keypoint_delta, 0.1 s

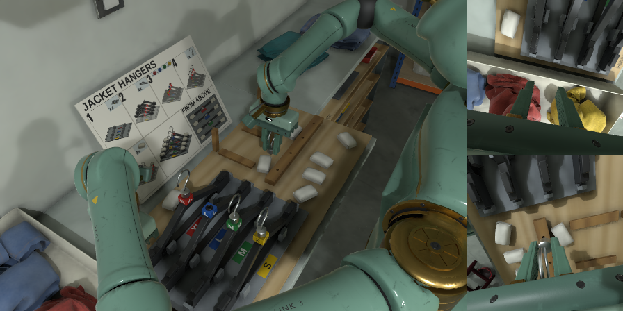R 93 679 742, 1 100 0, -84 0 54, 19. L -188 629 398, 0 100 0, 84 0 -54, 34. Base. Camera 807, 0 69 72, 100 1 0

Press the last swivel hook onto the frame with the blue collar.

R461483451481499510513499489 L500500500 B500500500
